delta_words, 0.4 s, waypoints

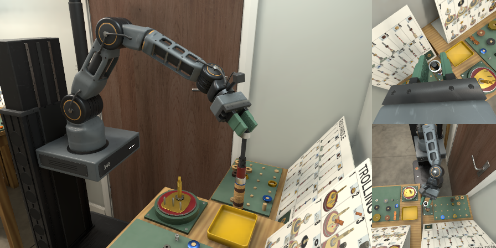R 164 267 656, 48 56 -68, -81 0 -58, 29. Base. Camera 567, 0 37 93, 100 -1 0

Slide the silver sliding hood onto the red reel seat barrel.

R down 58 tipaway 0 close 29 B500500500
